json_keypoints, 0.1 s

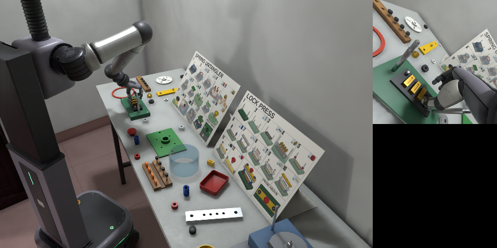R 415 -82 71, 1 0 -100, 87 -49 1, 23, tips 13 14 105, 12 64 106, 5 36 62, -8 34 55. Base. Camera -580 -1142 887, 66 49 -57, 59 -81 -2
{"arm": {"points": [413.4, -81.7, 190.7, 395.8, -71.5, 70.4, 433.5, -92.8, 70.9], "thumb": [12.8, 14.3, 104.7], "index": [12.4, 64.1, 105.8], "middle": [4.8, 36.3, 62.2], "ring": [-8.3, 33.8, 55.4]}, "base": [0.0, 0.0, 0.000]}

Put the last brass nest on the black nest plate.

{"arm": {"points": [443.1, -132.8, 206.1, 423.5, -121.5, 86.3, 458.6, -146.8, 86.0], "thumb": [12.9, 14.4, 104.7], "index": [12.2, 64.0, 105.7], "middle": [4.7, 36.4, 62.4], "ring": [-8.3, 33.8, 55.5]}, "base": [-0.2, 0.1, 0.000]}
